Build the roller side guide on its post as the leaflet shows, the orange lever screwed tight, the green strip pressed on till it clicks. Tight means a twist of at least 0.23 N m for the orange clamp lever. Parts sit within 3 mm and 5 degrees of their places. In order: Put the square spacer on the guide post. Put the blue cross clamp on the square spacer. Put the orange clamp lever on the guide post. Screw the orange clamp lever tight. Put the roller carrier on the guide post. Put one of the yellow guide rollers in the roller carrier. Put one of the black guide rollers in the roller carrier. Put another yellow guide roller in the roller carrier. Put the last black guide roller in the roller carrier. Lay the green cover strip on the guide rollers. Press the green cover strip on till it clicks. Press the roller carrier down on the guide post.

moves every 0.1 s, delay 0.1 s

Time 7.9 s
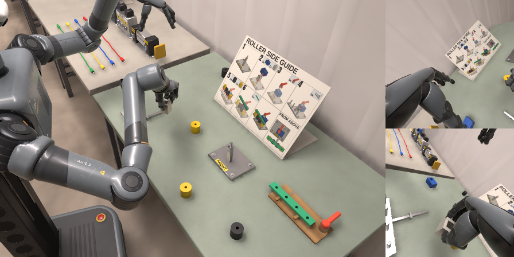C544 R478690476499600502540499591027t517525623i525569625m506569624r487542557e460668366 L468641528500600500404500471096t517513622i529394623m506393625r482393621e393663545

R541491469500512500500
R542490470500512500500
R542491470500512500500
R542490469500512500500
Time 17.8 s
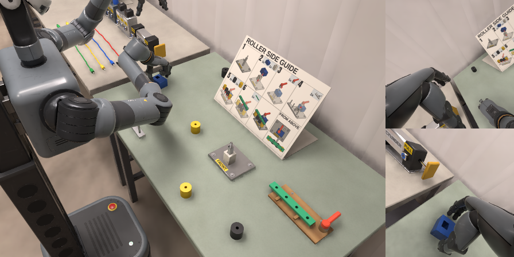C544 R461715553500600500574500567060t517508623i527585625m506585624r487540566e470673449 L460640564500600500415500447096t517513622i529394623m506393625r482393621e383663561

R500503500t500511500i499488500m500488500
Rt500502500i500499500m500499500
R500500499t501508499i500498499m500498499r500500498
Rt501516497i500494499m500495498r500500497
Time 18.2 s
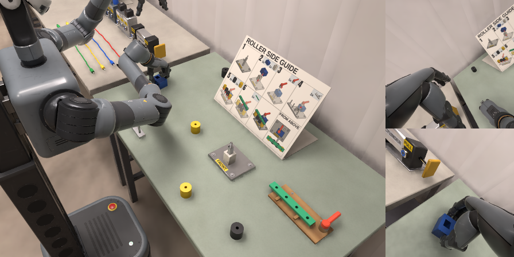C544 R462717553500600500575500567041t517518624i526575625m506576625r487540566e470674449 L460640564500600500415500447096t517513622i529394623m506393625r482393621e383663561

R500498500t501518497i499491499m500492498
R500495500t501519496i499489498m500490497r500500497
R500491500r500500497
R500488499i499489498r500500497
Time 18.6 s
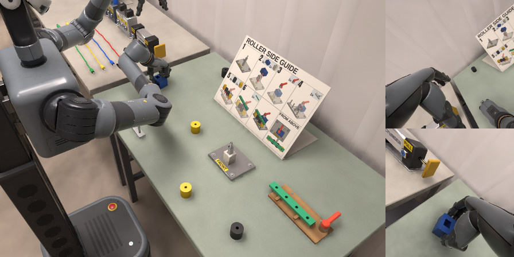C544 R461716553500600500575500567039t516520623i526575625m506576624r487540563e470674449 L460641564500600500415500447096t517513622i529394623m506393625r482393621e383663561

R499485499t502519496m500490498r500500497
R500485500
R500490500r500501497
hold
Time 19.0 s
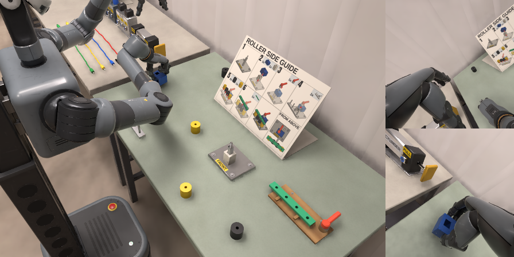C544 R461710553500600500575500567039t516520623i526575624m506575624r487540559e470672449 L460640564500600500415500447096t517513622i529394623m506393625r482393621e383663561

hold
Rr500501499
R501498497e504497498
R509490483e515499487
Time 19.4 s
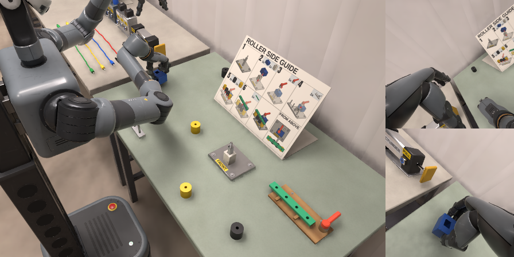C544 R461710553500600500575500567039t516520623i526575624m506575624r487541557e471672449 L460640564500600500415500447096t517513622i529394623m506393625r482393621e383663561

R518483468500501500500e524503474
R525484458500502500500e526507465
R528488454e525507460 L501499498
R528490454499502500500e523506458
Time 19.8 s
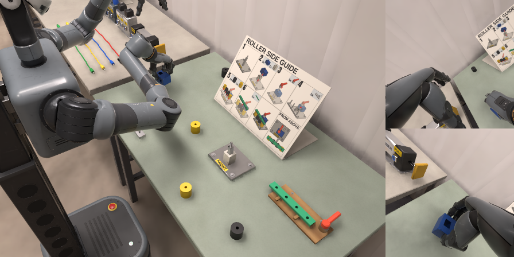C544 R468704541500600501575499566039t516520623i526575624m506575624r487542557e479673439 L460640564500600500415500447096t517513622i529394623m506393625r482393621e383663561

R527490455e519504459
R526490456499501500500e516503458
R527489456500502500500e514501457
R528489456e512499456
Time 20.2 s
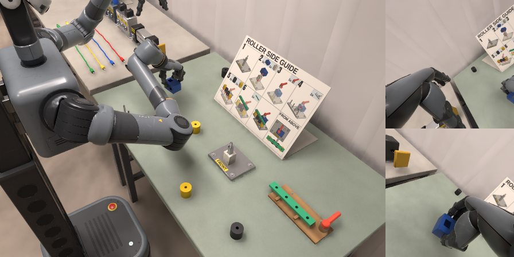C544 R480700522500600500577499564039t516520623i526575624m506575624r487542557e488675421 L460640564500600500415500447096t517513622i529394623m506393625r482393621e383663561

R529489455499501500500e510498455
R530488454499502500500e507496454
R530488453e504494452
R528488453499502501500e501492451
